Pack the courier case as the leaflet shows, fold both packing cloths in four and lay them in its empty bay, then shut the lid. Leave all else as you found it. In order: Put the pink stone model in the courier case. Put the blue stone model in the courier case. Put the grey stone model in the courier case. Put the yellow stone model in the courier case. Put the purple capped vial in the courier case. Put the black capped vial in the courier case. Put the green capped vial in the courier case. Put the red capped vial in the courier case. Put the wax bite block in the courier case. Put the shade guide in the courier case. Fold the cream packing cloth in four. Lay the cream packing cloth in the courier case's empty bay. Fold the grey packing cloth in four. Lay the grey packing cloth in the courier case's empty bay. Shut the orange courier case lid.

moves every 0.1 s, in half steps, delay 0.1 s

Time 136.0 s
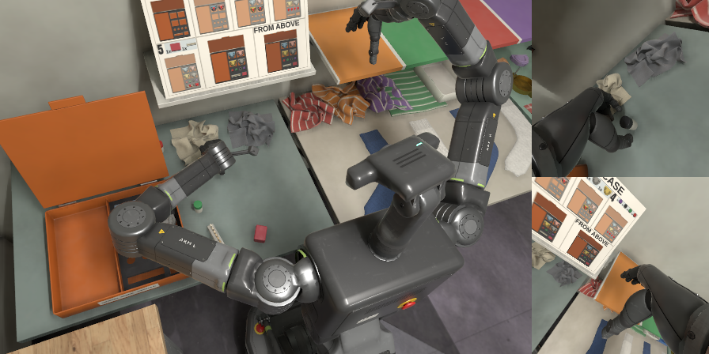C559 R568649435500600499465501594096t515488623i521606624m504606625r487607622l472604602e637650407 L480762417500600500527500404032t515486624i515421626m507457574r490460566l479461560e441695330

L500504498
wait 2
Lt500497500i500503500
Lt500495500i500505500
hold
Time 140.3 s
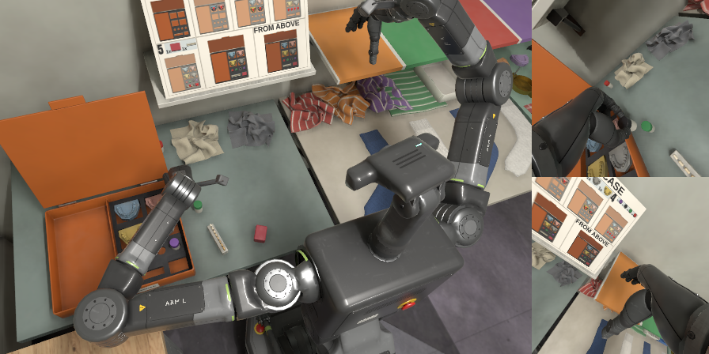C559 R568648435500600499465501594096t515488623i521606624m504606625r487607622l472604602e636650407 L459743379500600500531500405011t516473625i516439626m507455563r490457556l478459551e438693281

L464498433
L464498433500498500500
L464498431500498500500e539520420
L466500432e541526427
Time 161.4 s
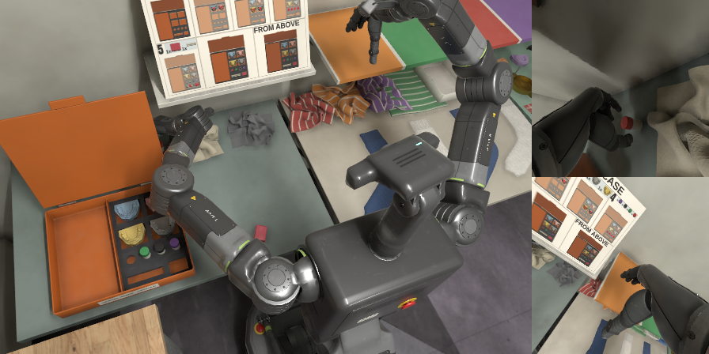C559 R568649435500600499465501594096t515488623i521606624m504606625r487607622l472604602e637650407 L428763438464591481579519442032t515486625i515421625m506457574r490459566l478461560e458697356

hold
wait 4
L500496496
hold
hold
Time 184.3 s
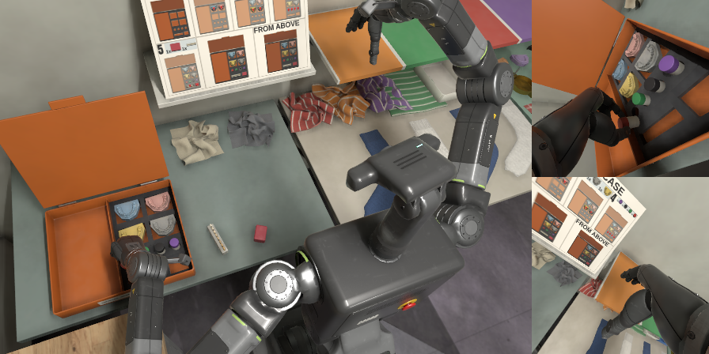C559 R568648435500600500465500594096t515488623i521606624m504606625r487607622l472604602e637650407 L423758332457589484536500407009t516472625i516439626m507455563r490457556l478458551e463702240

L504500500
L502498500498500504500
hold
L502498502
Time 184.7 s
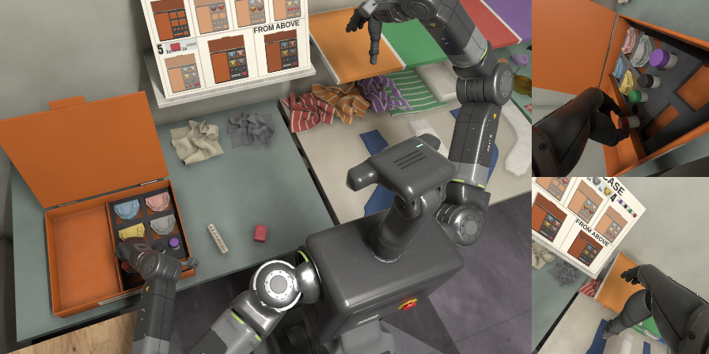C559 R568648435500600500465500594096t515488623i521606624m504606625r487607622l472604602e637650407 L424759331447583481535501406009t516472625i516439626m507455563r490457556l478458551e462702240

hold
L502500502
L502502500
L500504500
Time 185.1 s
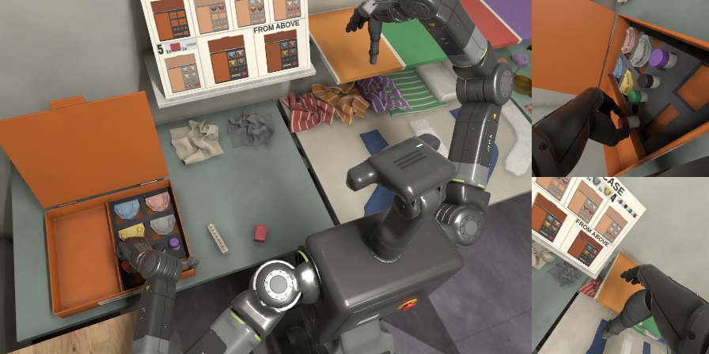C559 R568648435500600500465500594096t515488623i521606624m504606625r487607622l472604602e637650407 L424759331447583480535500406009t516472625i516439626m507455563r490457556l478458551e462702241

L500504502
L502504502
L502502502e502510498
L502502502e502508496
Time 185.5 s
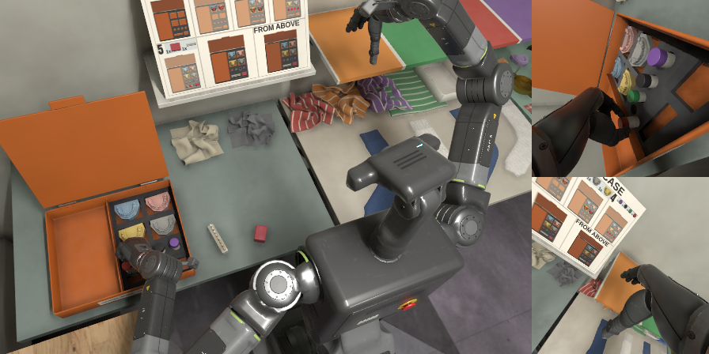C559 R568648435500600500465500594096t515488623i521606624m504606625r487607622l472604602e637650407 L424760331447583480535500406009t516472625i516439626m507455563r490457556l478458551e462702241

hold
hold
hold
hold
L500500502
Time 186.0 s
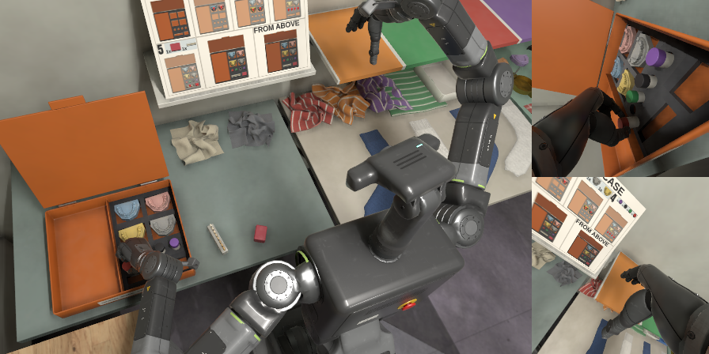C559 R568648435500600500465500594096t515488623i521606624m504606625r487607622l472604602e637650407 L424761331447583481535500406009t516472625i516439626m507455563r490457556l478458551e462703241

hold
hold
L502500500
hold
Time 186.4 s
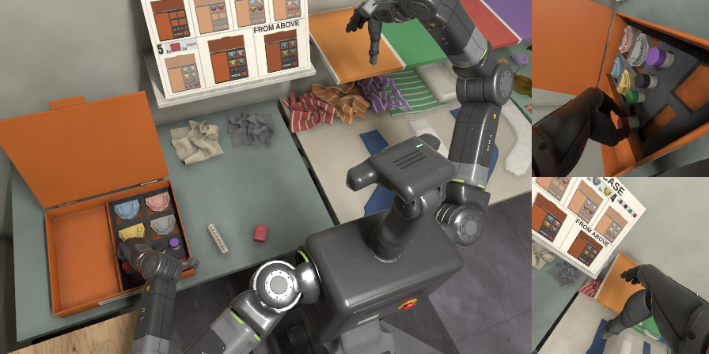C559 R568648435500600500465500594096t515488623i521606624m504606625r487607622l472604602e636650407 L424761331447583480535500406009t516472625i516439626m507455563r490457556l478458551e462703241

Lt501488497i501511497
Lt500496499i500504499
Lt500501500i500499500
Lt500502500
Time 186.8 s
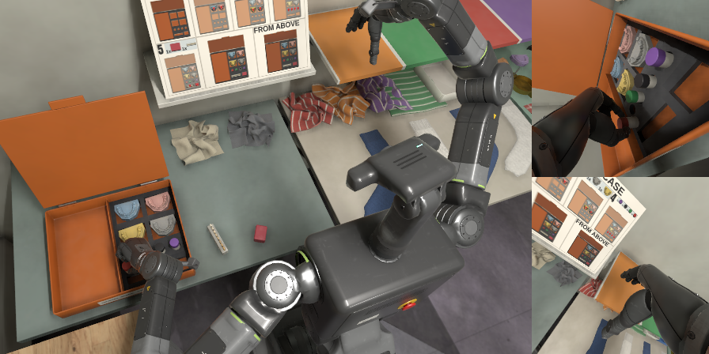C559 R568648435500600500465500594096t515488623i521606624m504606625r487607622l472604602e636650407 L424761331447583480535500406011t515472625i516437626m507455563r490457556l478458551e462703241

Lt501502500i501499500
Lt501502500i500498500
Lt501505500i500493500m500500502r500501501l500501501
Lt499510500i499488500m500501506r500501502
Li499488500m499502507r500502506l501502505
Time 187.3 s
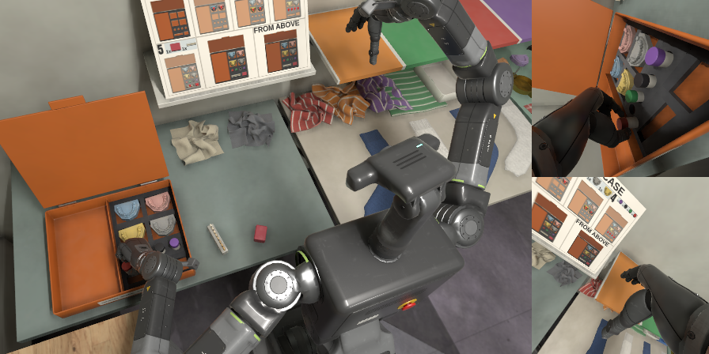C559 R568648435500600500465500594096t515488623i521606624m504606625r487607622l472604602e636650407 L424761331447583480535500406015t516475625i516434626m507455564r490457556l478459551e462703241

Lt499506500m499501507r500501504l501501504
Li500497499m499500505r500503504l501502504
Li500499499m500499504r500502503l500501504
Lr500501503l500500504
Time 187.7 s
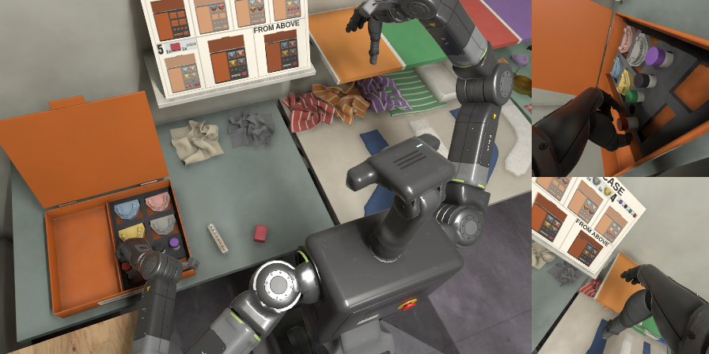C559 R568648435500600500465500594096t515488623i521606624m504606625r487607622l472604602e637650407 L424761331447583480535500406029t515484625i515423626m506457572r490459561l479461556e462703241

Lr500500502
Lr500500502
Lr500499501
Lr500499501
Lr500499501
hold
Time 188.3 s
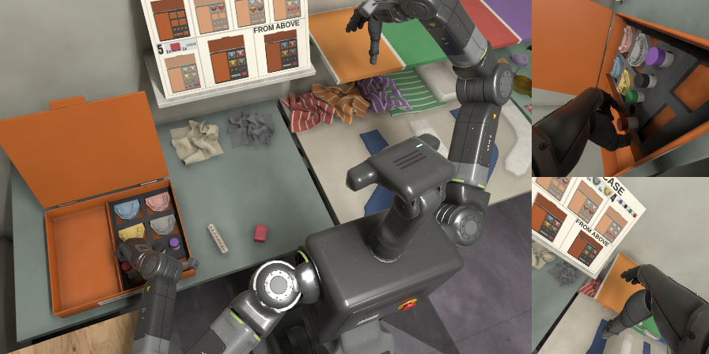C559 R568648435500600500465500594096t515488623i521606624m504606625r487607622l472604602e637650407 L424761331447583480535500406030t515484625i515423625m506456574r490460565l479461560e462703241

L500498500502500498500
L500496500505500488500
L498494498508500476500
L498494498510500471500
L496494498510500469500
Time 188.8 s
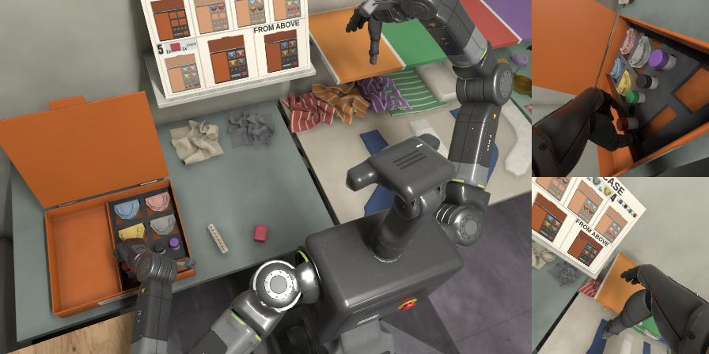C559 R568648435500600500465500594096t515488623i521606624m504606625r487607622l472604602e637650407 L424761331455588483535500406030t515484625i515423625m506456574r490460566l479461560e463702240

L496494498510500471500e507490492
L494494498512500471500
L496494498512500471500
L496494500510500469500
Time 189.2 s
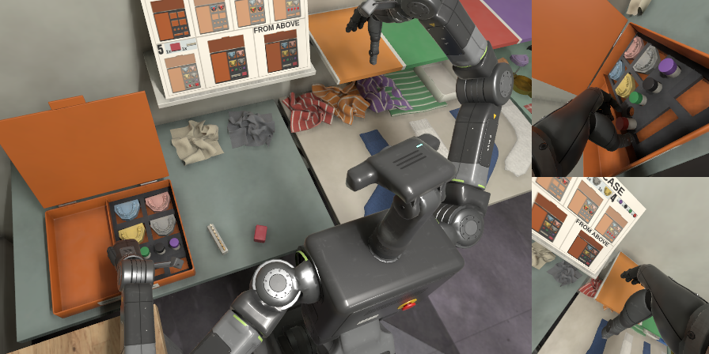C559 R568648435500600500465500594096t515488623i521606624m504606625r487607622l472604602e637650407 L423760331475596491535500406030t515484625i515423625m506456574r490460566l479461560e464700238

L496494500510500469500e498498500
L496494500510500473500
L498496500507498482500
hold
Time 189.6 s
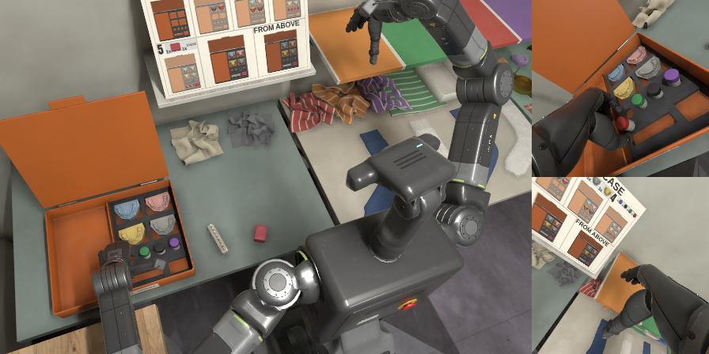C559 R568648435500600500465500594096t515488623i521606624m504606625r487607622l472604602e637650407 L423759330497600499535500406030t515484625i515423625m506456574r490460566l479461560e464699239

hold
hold
L496498500
L492500497
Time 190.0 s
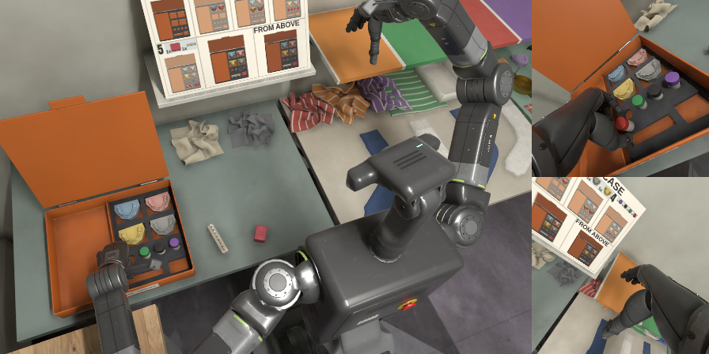C559 R568648435500600500465500594096t515488623i521606624m504606625r487607622l472604602e637650407 L423759330500600500536500407030t515484625i515423625m506456574r490460566l479461560e464699239

hold
hold
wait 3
L500498502t500494500i500504500
hold
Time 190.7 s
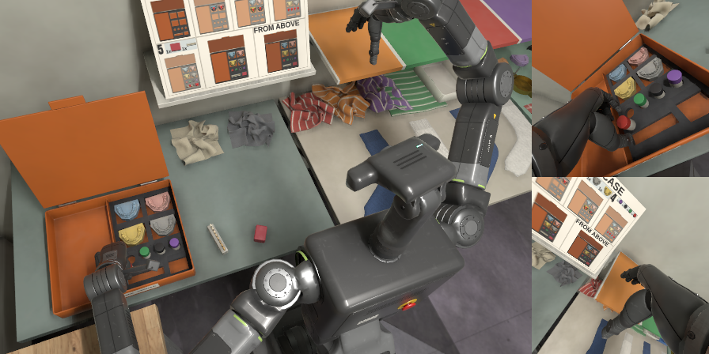C559 R568648435500600500465500594096t515488623i521606624m504606625r487607622l472604602e637650407 L422760330500600500536500407030t515484625i515423625m506456574r490460566l479461560e464699239

Li500504500
Lt500495500i500504500
Lt500495500i500504500
Lt500495500i500504500
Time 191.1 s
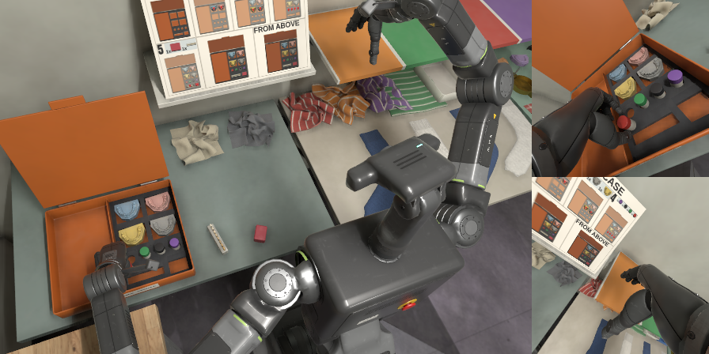C559 R568648435500600500465500594096t515488623i521606624m504606625r487607622l472604602e637650407 L422760330500600500536500407022t515478625i515427625m506456574r490460566l479461560e463699239

Lt500495500i500504500
Lt500495500i500504500
Lt500495500i500504500
Lt500495500i500504500
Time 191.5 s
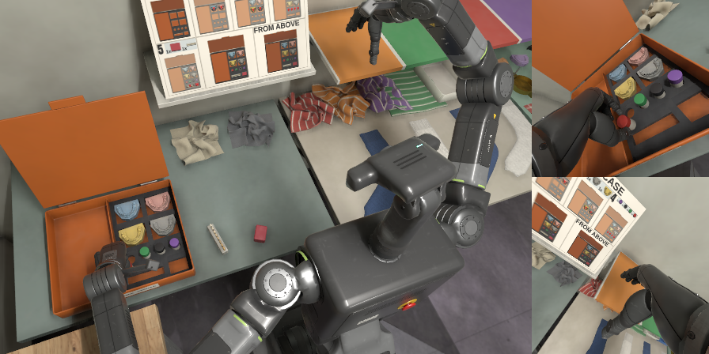C559 R568648435500600500465500594096t515488623i521606624m504606625r487607622l472604602e637650407 L422760330500600500536500407013t515472625i516432625m506456574r490460566l479461560e463699239

Lt500499499i499500500
Lt500494498i500505499m500500499r500500499l500500499
Lt501489496i501511497m500500497r500500497l500500497
Lt501486496i502515496l501500497
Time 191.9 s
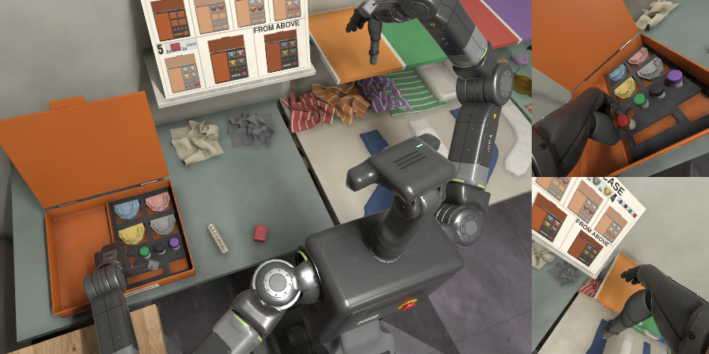C559 R568648435500600500465500594096t515488623i521606624m504606625r487607622l472604602e637650407 L422760330500600500536500407011t515470624i515432626m506456574r490460566l479461559e463699239

Li502514496m500500497r500500497
Li502514496m500500497r500500497l501499498
Lm500500497l501500498
Lm500500497r500500497l500500498
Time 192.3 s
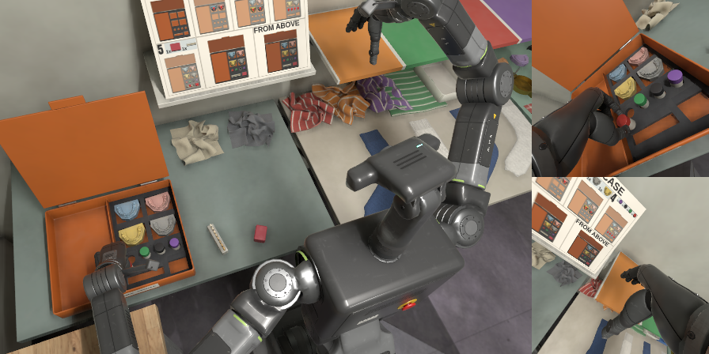C559 R568648435500600500465500594096t515488623i521606624m504606625r487607622l472604602e637650407 L422760330500600500536500407009t515469624i515434625m506456570r490460562l479460556e463699239

Lm500500497r500500497l500500498
L502494502
L502486502m500500497r500499498l500499498
L501484508
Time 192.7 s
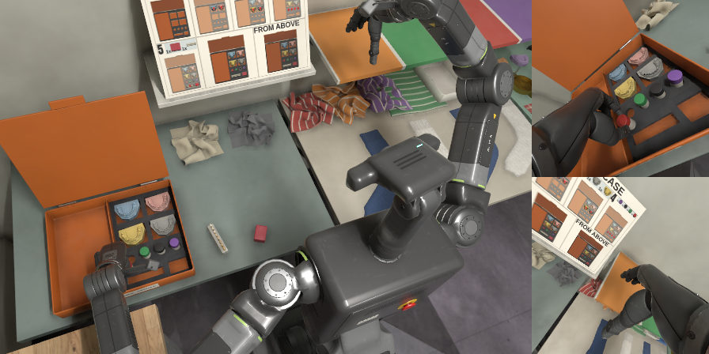C559 R568648435500600500465500594096t515488623i521606624m504606625r487607622l472604602e637650407 L422759330500600500536500407009t515469624i515434625m506456567r491460559l479460554e463699239

L501488518m500500497r499499498l500499498
L498496528
L498498530
L500500526m500499499r500498499l500499499
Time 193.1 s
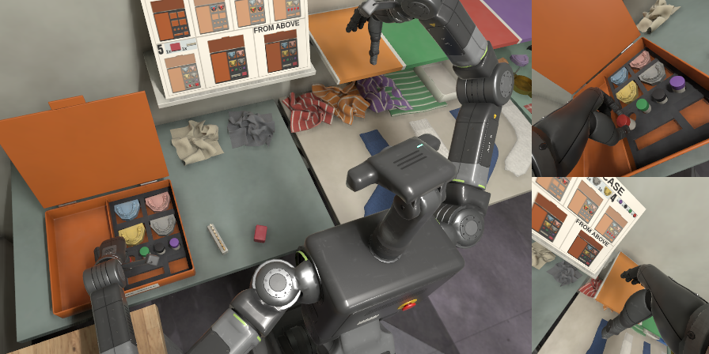C559 R568648435500600500465500594096t515488623i521606624m504606625r487607622l472604602e637650407 L421757333500600500536500407009t515469624i515434625m507456564r490459557l478459552e461698241

L501504520
L501504514
hold
hold
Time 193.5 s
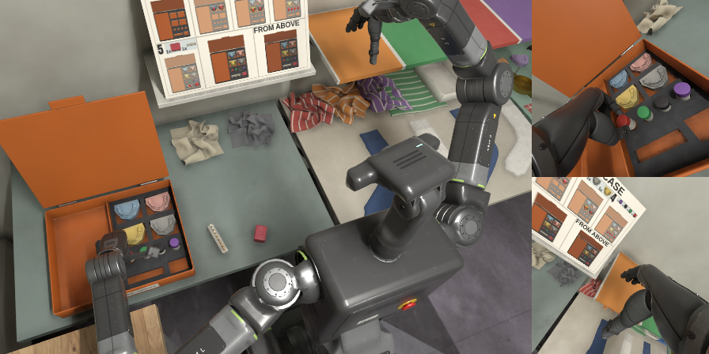C559 R568648435500600500465500594096t515488623i521606624m504606625r487607622l472604602e637650407 L421758338500600500536500407009t515469624i515434625m507455563r490457556l478458551e458697244

hold
L502502500
L502506500
L502506500e500510502
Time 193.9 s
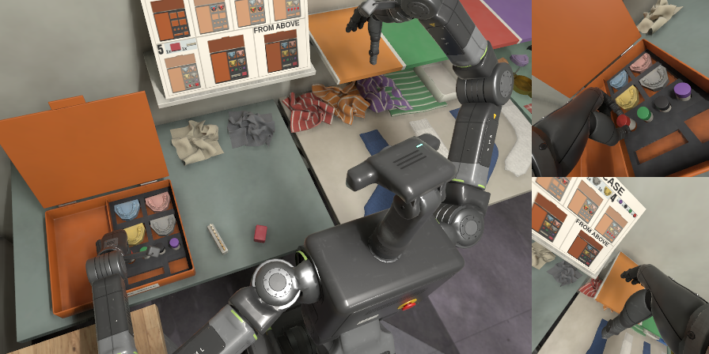C559 R568648435500600500465500594096t515488623i521606624m504606625r487607622l472604602e637650407 L421759338500600500536500407009t515469624i515434625m507455563r490457556l478458551e458697244

L502506502e500506500
L502508502e498504504
L502510500
L500510502
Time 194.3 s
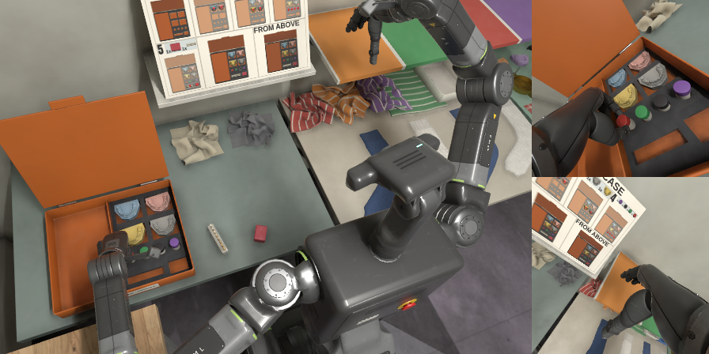C559 R568648435500600500465500594096t515488623i521606624m504606625r487607622l472604602e637650407 L421761338500600500536500407009t515469624i515434625m507455563r490457556l478458551e458698244

L500508502
hold
hold
hold
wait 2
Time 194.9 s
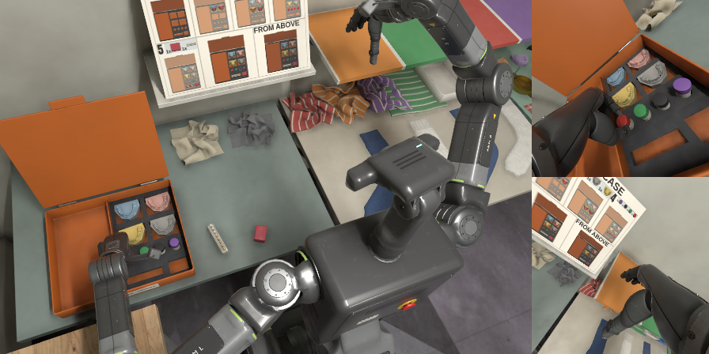C559 R568648435500600500465500594096t515488623i521606624m504606625r487607622l472604602e637650407 L421763338500600500536500407009t515469624i515434625m507455563r490457556l478458551e458698245

L502498502
hold
Lt499487496i502514496
hold
hold
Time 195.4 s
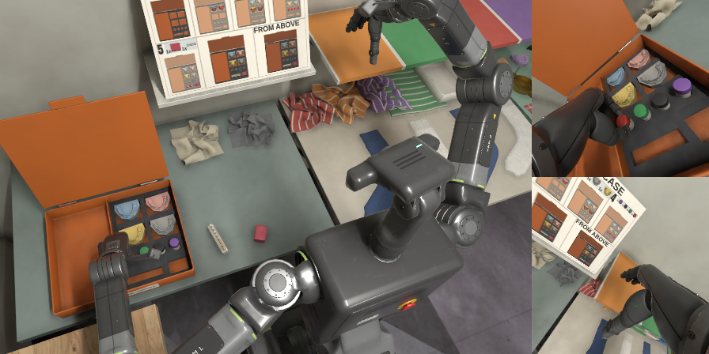C559 R568648435500600500465500594096t515488623i521606624m504606625r487607622l472604602e637650407 L421763338500600500536500407009t515469624i515434625m507455563r490457556l478458551e457698245

Lt501493498i501507498
Lt501500500i501500500
Lt501501500i500499500
L502498502t501501500i500498500
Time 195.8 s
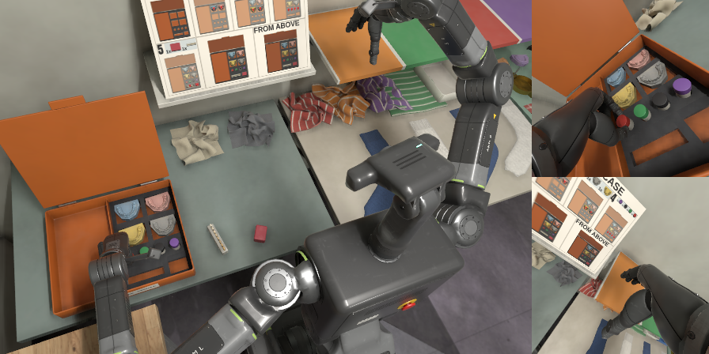C559 R568648435500600500465500594096t515488623i521606624m504606625r487607622l472604602e637650407 L421763338500600500536500407011t514470624i515434625m507455563r490457556l478458551e457698245

Lt501502500i500498500
Lt501502500i500497500
Lt500510500i500492500m500501504r500500503l500502503
Lt500515500i500487500m500501506r500501504l500501503
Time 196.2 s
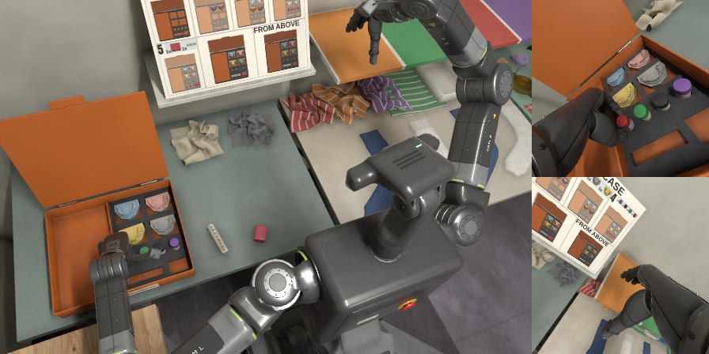C559 R568648435500600500465500594096t515488623i521606624m504606625r487607622l472604602e637650407 L421763338500600500536500407014t515472624i515431625m507455563r490457556l478458551e457698245

Lt500514500r500502507l501502506
Lt500509500m500500506l500500504
Lm500500506r500500504l500500503
Lr500500502l500500502
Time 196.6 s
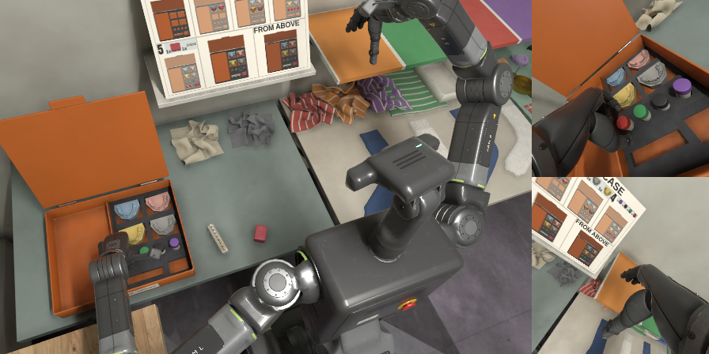C559 R568648435500600500465500594096t515488623i521606624m504606625r487607622l472604602e637650407 L421763338500600500536500407034t515487624i515419625m507456569r490459562l478460556e457698245

Lr500500502
hold
Lm500500501r500500502l500500501
Lr500501501
hold
Ll501501501
hold
L502488502
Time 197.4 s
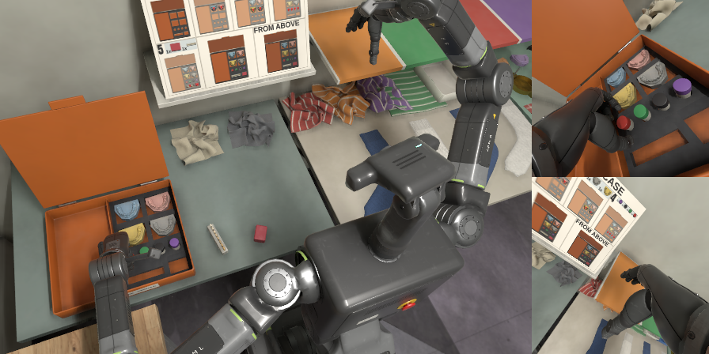C559 R568648435500600500465500594096t515488623i521606624m504606625r487607622l472604602e637650407 L421763338500600500536500407036t515489624i515418625m507456574r490460566l478460559e457698245

L502468502
L504454502
L506450502
L516450505
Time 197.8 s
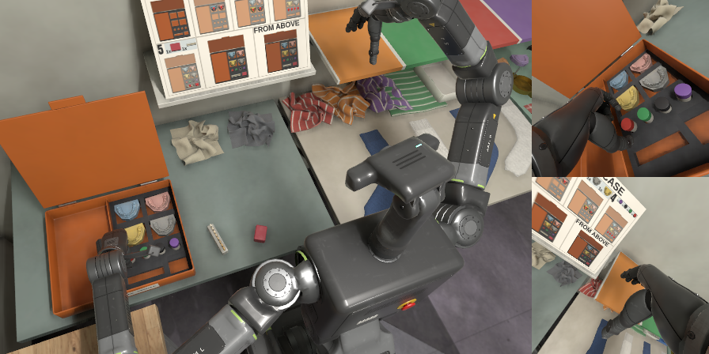C559 R568648435500600500465500594096t515488623i521606624m504606625r487607622l472604602e637650407 L421757338500600500536500407036t515489624i515418625m507456574r490460566l479461560e458698244

L527452510
L537454515e502502496
L545456517e500506500
L537466515
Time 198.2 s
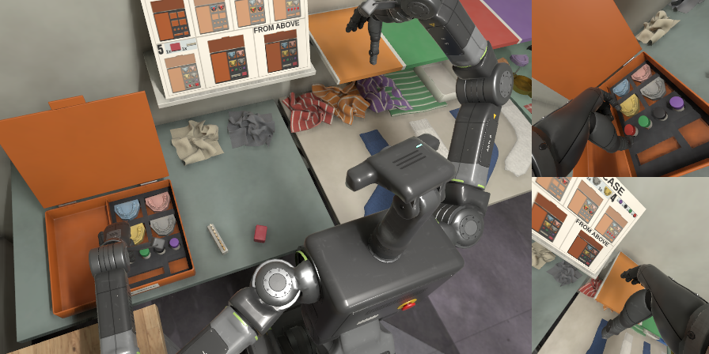C559 R568648435500600500465500594096t515488623i521606624m504606625r487607622l472604602e637650407 L426747340500600500536500407036t515489624i515418625m507456574r490460566l479461560e459698243

L520484507
hold
hold
hold
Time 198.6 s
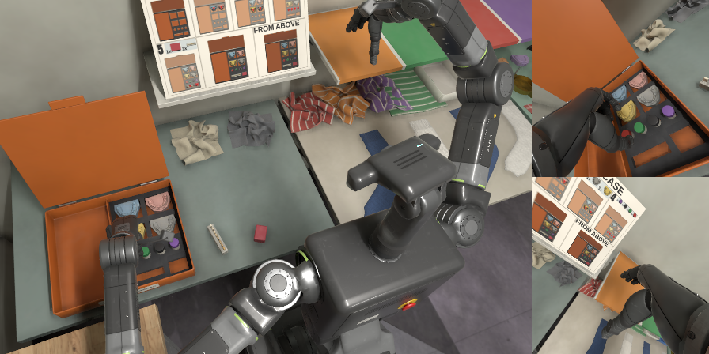C559 R568648435500600500465501594096t515488623i521606624m504606625r487607622l472604602e637650407 L431743342499600500536500407036t515489624i515418625m507456574r490460566l479461560e459698244

hold
L504498502
L504498504 B499501500
L506498506 B498502500
